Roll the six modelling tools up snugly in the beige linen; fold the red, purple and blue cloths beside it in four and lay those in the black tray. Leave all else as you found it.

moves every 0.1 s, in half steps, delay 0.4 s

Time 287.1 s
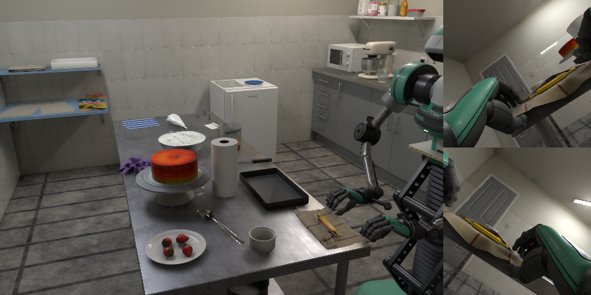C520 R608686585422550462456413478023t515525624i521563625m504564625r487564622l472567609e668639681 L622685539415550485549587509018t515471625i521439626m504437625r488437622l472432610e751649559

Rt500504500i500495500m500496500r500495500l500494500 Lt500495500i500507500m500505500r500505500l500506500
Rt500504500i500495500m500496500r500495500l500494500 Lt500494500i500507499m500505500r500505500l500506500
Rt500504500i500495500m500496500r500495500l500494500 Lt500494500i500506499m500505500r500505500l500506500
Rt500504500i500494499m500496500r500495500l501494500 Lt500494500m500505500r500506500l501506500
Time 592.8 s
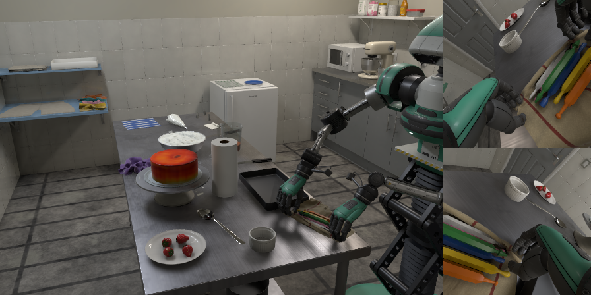C520 R565683580498600498419497441019t515530624i521564625m504564625r488565622l472567609e624620670 L600683538497600499593503536020t515471624i521436625m504436625r488435621l472433609e702641512

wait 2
R498502499t499493500i500506500m500507500r500506500l500506500 L498504499t500507501i500493501m500492501r500494500l500494500
R493502495t499485500i500511501m500514500r500510500l500511500 L492502497t500515500i500488500m500485500r500489500l500488500
R490502492t500478499i500516500m500520499r500514500l500515500 L489502496t500523500i500483500m500479500r500488500l500485500
R488502492t500476498i500514500m500522499r500512500l501512500 L486502493t500525499i500486500m500478499r500487500l500487500
R488502492t501481498m500509500r500511500 L486502493t500520498i500491500m500491500r500490500l500492500
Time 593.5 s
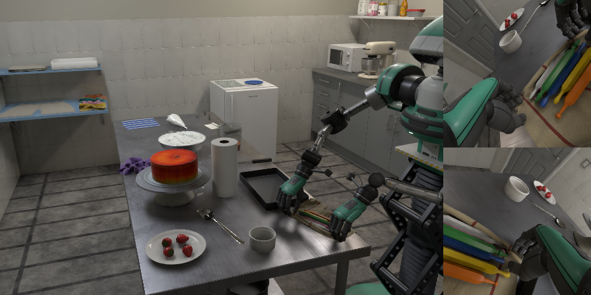C520 R565683580498600498419497441025t515527624i521567625m504567625r487568622l472570609e624620669 L599683538497600499593503536025t515473624i521432626m504432625r487432621l472430609e702641512

R488500492t500488499m500501501r500506500l501504500 L487502495t500512498m500501500l500496500
R490500492m500496501l500503500 L491500497
R491498495t500500501 L492498497t500501500
Rt500507501 L494500498t500496501
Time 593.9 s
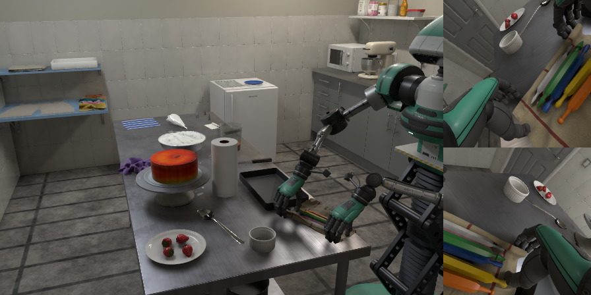C520 R563683578499600498419498441067t515503623i521583625m504588624r487582622l473584609e624620667 L597683537498600499593503536068t515497624i521417625m504410625r487418622l472414609e700641513

R498500499t500509501 Lt500491502
R501502498t500509501 Lt500490501
Rt500507501 Lt500490501
Rt500507500 Lt500492500
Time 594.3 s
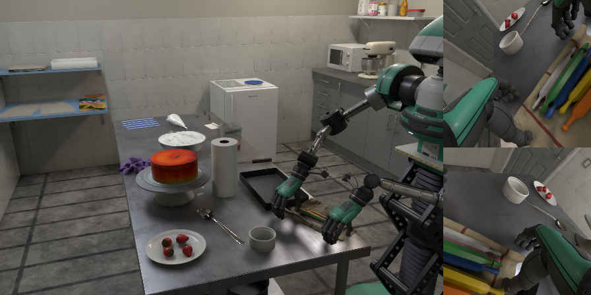C520 R561683577498600498419498441067t515502624i521584625m504585625r487584622l473587609e623620665 L595684537498600499593503536070t515500623i521416625m504415625r487415621l472413609e699641513

Lt500494500
Rt500504500 Lt501495500
hold
Lt501498501
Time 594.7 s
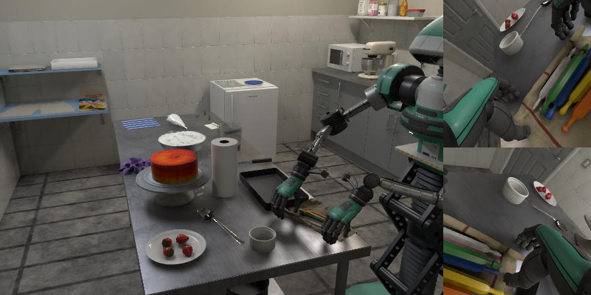C520 R561683577498600498419498441060t515509624i521584625m504585625r487584622l473587609e623620665 L595683537498600499593503536060t515491624i521416625m504415625r487415621l472413609e698641513

hold
Lt501500501
Rt500501501 Lt501500500
Rt501500501 Lt501501500
hold
Lt501501500
